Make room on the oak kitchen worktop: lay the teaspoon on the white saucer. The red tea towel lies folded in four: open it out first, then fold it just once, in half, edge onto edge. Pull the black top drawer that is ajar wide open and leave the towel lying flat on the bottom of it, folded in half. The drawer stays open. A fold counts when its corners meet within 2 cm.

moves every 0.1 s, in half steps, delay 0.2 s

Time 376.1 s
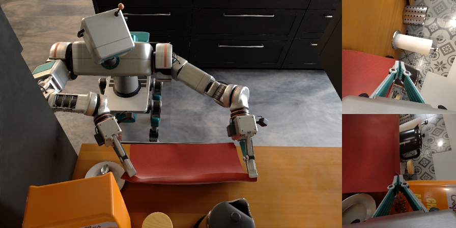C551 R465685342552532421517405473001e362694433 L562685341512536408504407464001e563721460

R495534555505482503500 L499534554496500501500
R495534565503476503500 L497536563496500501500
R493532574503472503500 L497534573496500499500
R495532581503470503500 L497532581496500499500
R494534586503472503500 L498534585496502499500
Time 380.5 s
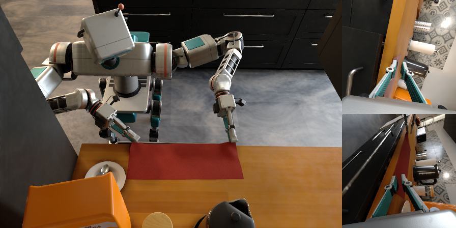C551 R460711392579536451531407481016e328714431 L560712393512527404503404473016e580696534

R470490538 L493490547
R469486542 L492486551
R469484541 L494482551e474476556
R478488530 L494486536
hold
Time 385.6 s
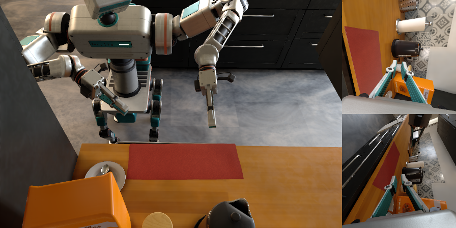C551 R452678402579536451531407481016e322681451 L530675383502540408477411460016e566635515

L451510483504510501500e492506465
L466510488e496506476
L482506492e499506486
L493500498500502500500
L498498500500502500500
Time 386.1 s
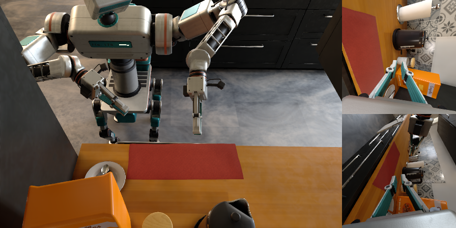C551 R452678402579536451531407481016e322681451 L519678378496544410475413458016e564635508

hold
L500500500
hold
hold
hold
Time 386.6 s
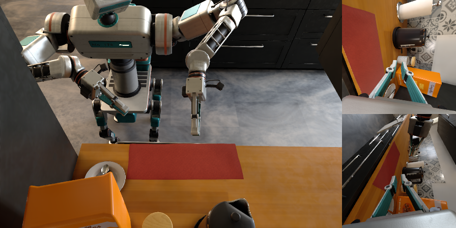C551 R452678402579536451531407481016e322681451 L518677378496544410474413459016e564635508

L500500500500500498500
L507496504501500494500
L517488512502500483500
L535478525503500468500
L553466539503500454500
L568458551507500443500
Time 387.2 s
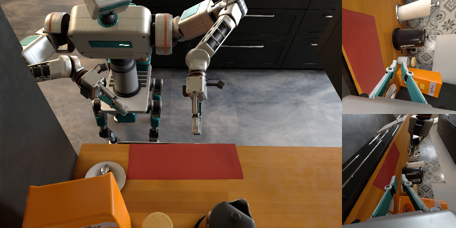C551 R452678402579536451531407481016e322681451 L521676379498544410468415458016e563634510

L581454563510498438500
L587452570514496437500
L587454571515494441500
L578460568514494449500e477462567
L563470555513496462500e480470554
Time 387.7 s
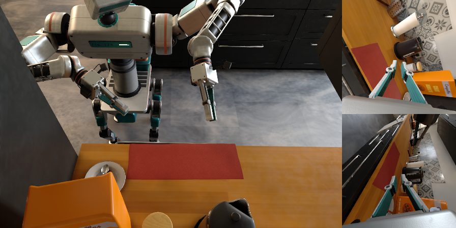C551 R452678402579536451531407481016e322681451 L533668389515545412441432455016e562628520

L542482537510496475500
hold
L510496508502498493500
hold
hold
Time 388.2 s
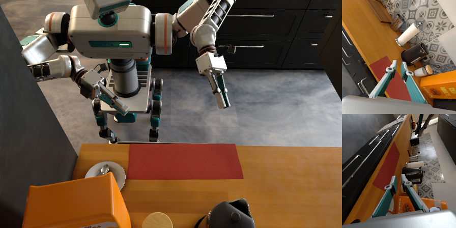C551 R452678402579536451531407481016e322681451 L543664398526547416430449450016e559623530

hold
hold
R490514511510508500503 L499528513497510513500
R482530521521516501505 L500556525494520526500
R475546533533524502500 L499584539489532538500e600636566
R473554540538528503500 L498596544486538545500e591642579
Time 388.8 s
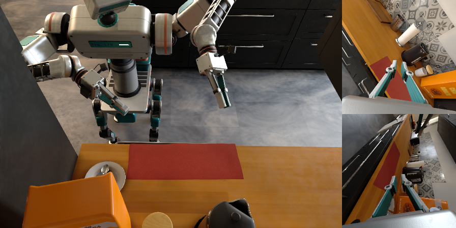C551 R451679403579537451530407478016e322681451 L544665399524547415430448451016e559623531

R470554538538530503503 L491594541486538543500e564618577
R471548534534526504500 L488582536489534538500e538582565
R476540528530522503500 L489570531492528533500
R479536524528520504500 L493564529493524531500e506526540
R479534524525518502503 L496558528494522528500e508532533
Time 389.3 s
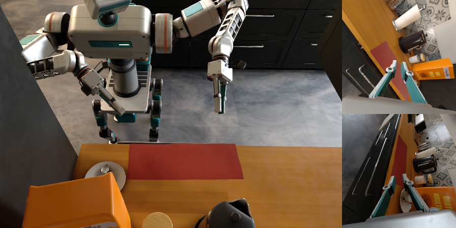C551 R446689410568551448525417451024e321679452 L543683407489541410439426473016e576649546

R481530523523516503500 L499550521494520524500e519560526
R483528523521516503500 L499540515491518523500e527594520
R484528520521516503500 L492536510493518522500e532616513
R484530520521516503500 L485536508493520522500
R484528520521514501504 L481534505493520522504
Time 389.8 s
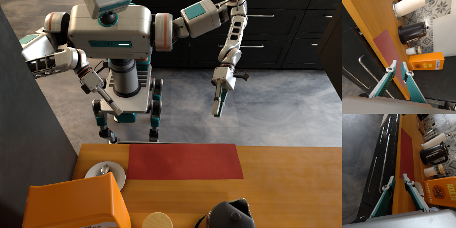C551 R442695415562560449519426436027e321679451 L543693411471534410450415484016e580661552

R483530523521516503500 L468528497498518509500
R479536526525520502500 L455526482506514490500e513534460
R476542528530522503500 L439526469512510472500e509504436
R475544531532522503500 L430520457516508463504e512516413
R476540530530520503500 L423514447518504456500
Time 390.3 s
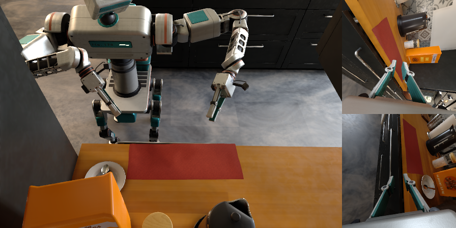C551 R439700418556567452513435425031e321678451 L537698410460531414453412490020e582674550

R479536526527518502500 L419504435518502455503
R486526520519514502500 L417496428517500453500
L413492422517500453505e463610287
L404492418521502450500e433584265
L390492420524506447511
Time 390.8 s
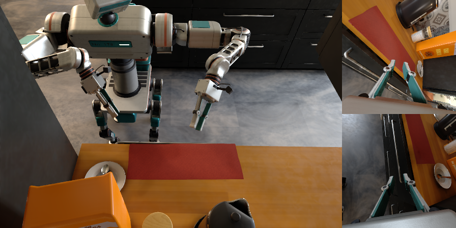C551 R435708424550576458503450413031e321679451 L520701398470554421428433483032e582689519

L378494422532516447500
L372500428542524451511
L369506435551532455500
L368508441556536458510
L370508447558538459500
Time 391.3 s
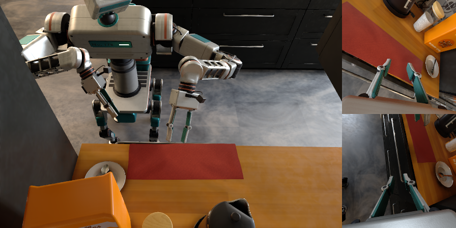C551 R435708424549576458502450413031e321679451 L498701383483577438409464480054e561692476

L377508450555536462500
L386508454551532465506
L399508458544528469500
L420506468535522475500
L450504481521514485500
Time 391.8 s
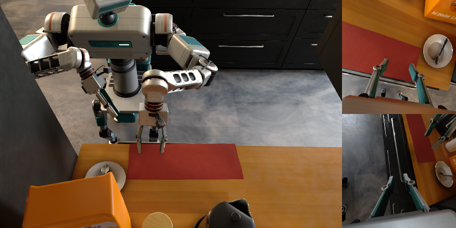C551 R435708424549576458502450413031e321679451 L476702374493595471401491494069e532679454

hold
hold
hold
hold
hold
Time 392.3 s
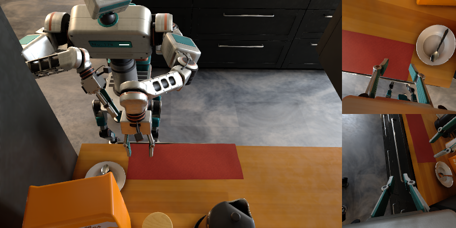C551 R435708424549576458502450413031e321679451 L468703371500599483400500501069e510671448

R500500500 L499518496502500500500
L496538493504500501500
L493554489
L495558489504500501500
L498544492
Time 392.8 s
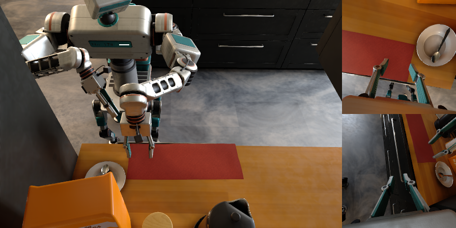C551 R435708424549576458502450413031e321679451 L468706371500599484400500501069e510672448

L499532496502500500500
L498522499
L500518498
hold
L500506500500500500486
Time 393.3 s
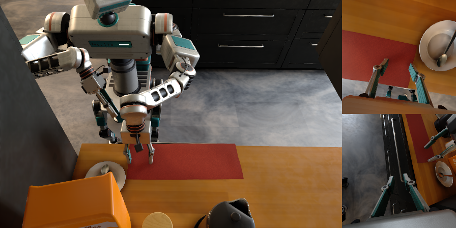C551 R435708424549576458502450413031e321679451 L467714369500599486400500501070e508677447

hold
hold
hold
L502504500500500500490
L502504500500500500490
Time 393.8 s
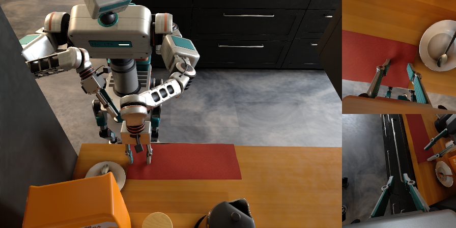C551 R435708424549576458502450413031e321679451 L467714370499599486400499501056e508677447

L500504500500500500495
hold
hold
hold
L500504500500500500490
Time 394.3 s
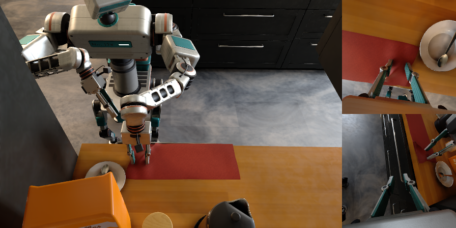C551 R435708424549576458502450413031e321679451 L467714370500599486400500501042e509677447

L500504500500500500490
L500504500500500500495
hold
hold
hold
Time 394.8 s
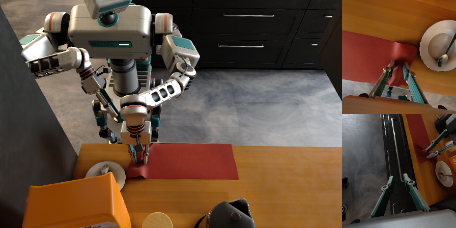C551 R435708424549576458502450413031e321679451 L467714370500599486400500501027e509677447

L500504500500500500490
L500506500500500500490
L500506498500500500491
L500508498502500500491
L500506498502500500495
hold
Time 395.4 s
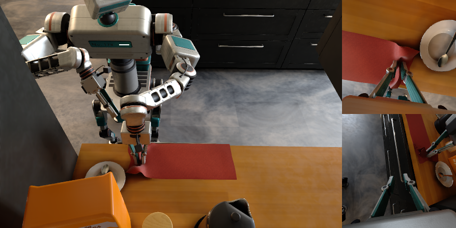C551 R435708424549576458502450413031e321679451 L467714370500599486400500501008e509677447

L502506500500500500500
hold
hold
hold
hold
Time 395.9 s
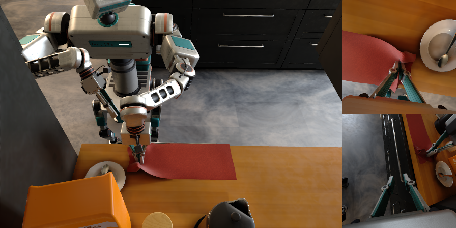C551 R435708424549576458502450413031e321679451 L467715369499599486400500501002e508678447

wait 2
L498502500500500500510
L494500499500500500522
L492500500
L492502500500500500518
L492502500
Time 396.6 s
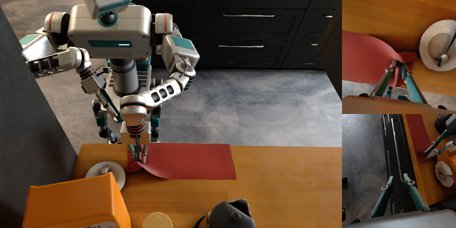C551 R435708424549576458502450413031e321679451 L467714370499599486400499501023e508677447

L492502500500500500513
L490502500
L490502500500500500513
L492502500
L492502500500500500513
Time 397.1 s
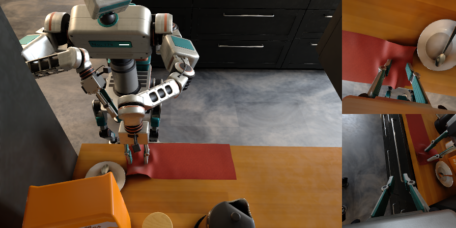C551 R435708424549576458502450413031e321679451 L465714370499599486400500501052e507677447

L492504500
L491504498
hold
hold
hold
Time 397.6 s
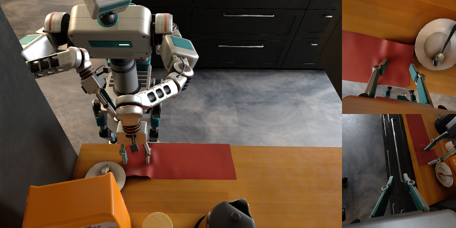C551 R435708424549576458502450413031e321679451 L463714370499599486400500501072e506677446

hold
L498496500
L500488500500500500492
L506486499
L512484497
L512492497
L507500496
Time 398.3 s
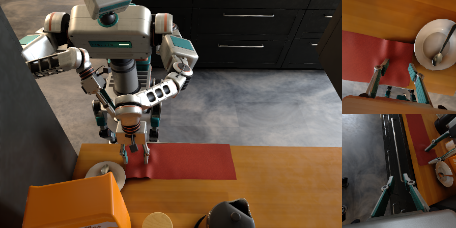C551 R435708424549576458502450413031e321679451 L463713369499599486400500501064e505676446

L503510497
L500514500
L500516500
L500516500
L500516500
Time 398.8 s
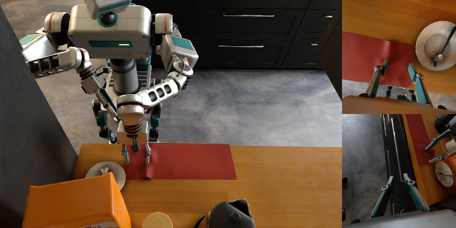C551 R435708424549576458502450413031e321679451 L465713369499599486400499501064e506676446

L500512500
hold
hold
hold
hold
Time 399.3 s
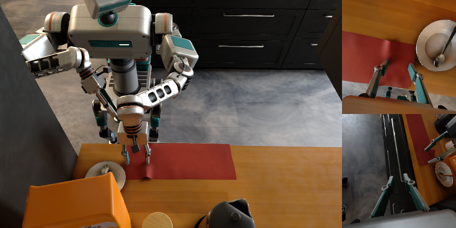C551 R435708424549576458502450413031e321679451 L465714369500599486400500501064e506677446

L502518500502500500490
L504524499502500500490
L504524499502500500490
hold
L501526498502500500490
hold
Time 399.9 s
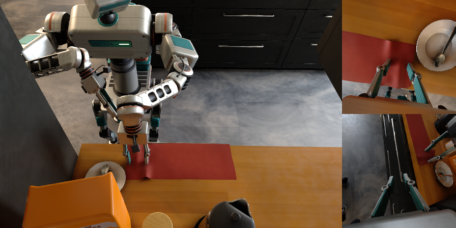C551 R435708424549576458502450413031e321679451 L465714369500599486400500501055e506677446

hold
hold
hold
L503526497500500500490
hold
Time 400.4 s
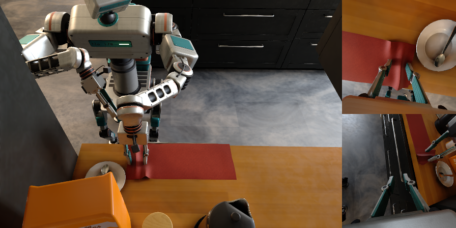C551 R435708424549576458502450413031e321679451 L465714369500599486400500501047e506677446

hold
L501526498
L501526498502500500490
hold
L501526498
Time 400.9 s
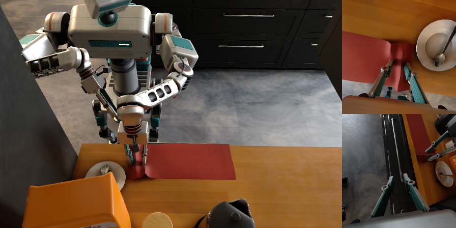C551 R435708424549576458502450413031e321679451 L465714369500599486400500501029e506677446

hold
L501526498502500500490
hold
L501526498
hold
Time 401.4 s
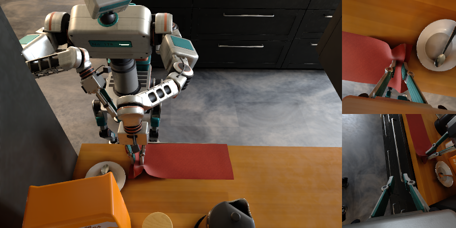C551 R435708424549576458502450413031e321679451 L465714369500599486400500501019e506677446

L501526498500500500490
L501528498
L501528498500500502494
L501528498502500501494
hold
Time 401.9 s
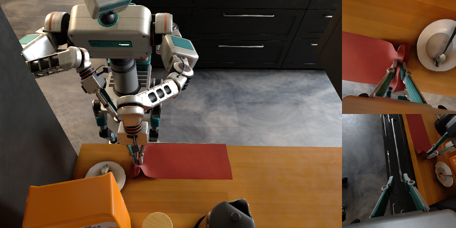C551 R435708424549576458502450413031e321679451 L465714369500599486400500501008e506677446

L503526497502500500500
hold
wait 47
L507506496
L514484497501498498500
L524460496500496498500
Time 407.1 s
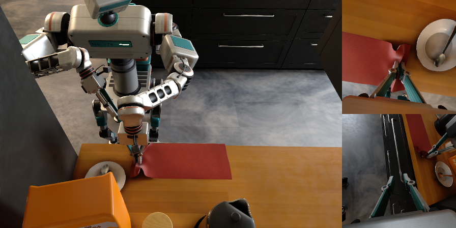C551 R435708424549576458502450413031e321679451 L465715369499599486400499502003e506678446

L533434500498492499500
L544412504496488499500
L553408506496484499500
L561410504496482499500
L563406505496482499500
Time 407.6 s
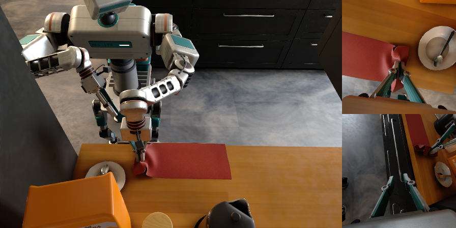C551 R435707424549576457502450414031e321679451 L470704369501599485400500497003e508670448

L567404506494480499500
L570408508494478499500
L568424508494472501500
L562438508493464504500
L560446510492456508500
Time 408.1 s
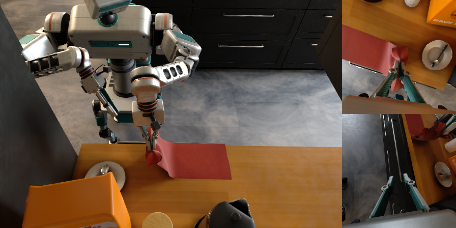C551 R435707424549576458502450413031e321679451 L481687370503598481401500486003e511661450

L560450510490454509500
L562452512490452511500
L562456512490452511500
L562454512490452511500
R500502500 L563456514490452511500
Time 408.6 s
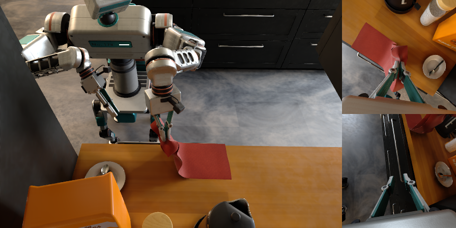C551 R435707424549576458502450413031e321679451 L493675372504597476409494460003e518655454

L565456513490452511500
L565460515490452511500
L563462516490452511500
L560466516491452513500
L557468515489454513500
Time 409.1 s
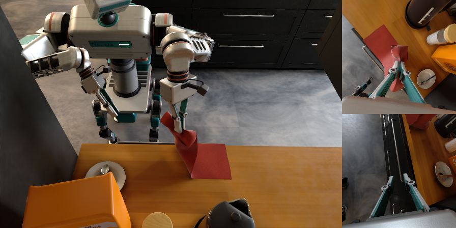C551 R435708424549576458502450413031e321679451 L506666374505596471427484434003e526650459

L555474515489454515500e543482533
L555474515487454515500e548488538
L553476516487454515500
L553476516485454516500
L554478518487454515500
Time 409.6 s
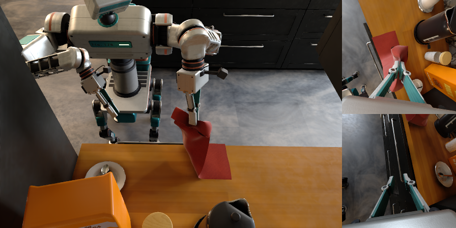C551 R435708424549576458502450413031e321679451 L518659377507594465455472415003e536646466

L554478518487454515500
L552480518487456515500
L547482515489460513500
L538486513490468511500
L527492508494478508500
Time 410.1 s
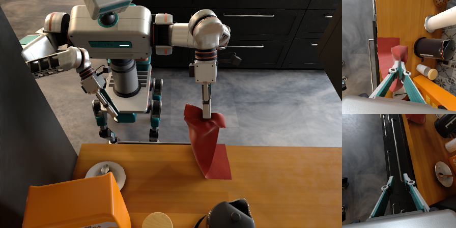C551 R435708424549576458502450413031e321679451 L527655380508591460483462409003e543645471

hold
L504498501
hold
hold
hold
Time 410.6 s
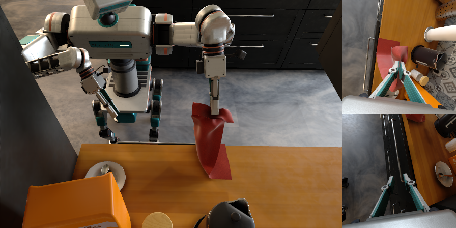C551 R435708424549576458502450413031e321679451 L532653382510590457499457410003e547645474

R500498500 L500498500
R500488500e499484506 L499486504e497492503
R500470502498500500500e498462517 L499466506498500499500e491480506
R501450504496500501500e496438528 L498444511496500499500e484462512
R499434506e494420536 L501428512e477446514
R499424504e495414540 L500422508e465438510
R498428500500500500500e495416540 L500428502498500500500e461436507
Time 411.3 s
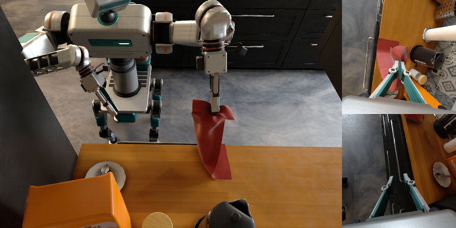C551 R435704424549576457502450414031e321674453 L532649383510589456499456410003e545642475

R500438498e497426538 L500438498e463442507
R500444500e498432535 L500444500e467444508
R500446500e500436533 L500448498e465444507
R500450498e499440531 L499452496e464446505
R500452500e501442529 L499454496e466448504
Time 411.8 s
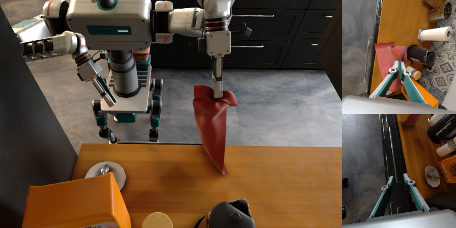C551 R435690425549575456503449414031e321659460 L532634384510589455499455411003e538630477

R500454498e500444527 L501456498502500500500e466448502
R500452500e502440524 L501454496e461444501
R500450498502500500500e502440524 L501452496e459444500
R500452498e501440522 L499454494e461444499
R500456498e502446518 L499460494e467448498
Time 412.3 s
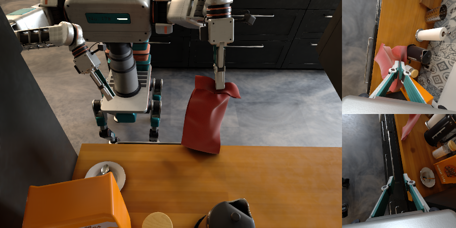C551 R435680425549576456503449414031e321644467 L532624383509589456499456410003e529617478

R500462498502500500500e501452514 L501466494501498498500e468456497
R501466498e501452512 L501470494e477460497
R500474498502500500500e500458510 L499476494502500500500e486470495
Re500470508 L499488496e494486493
Le496498493
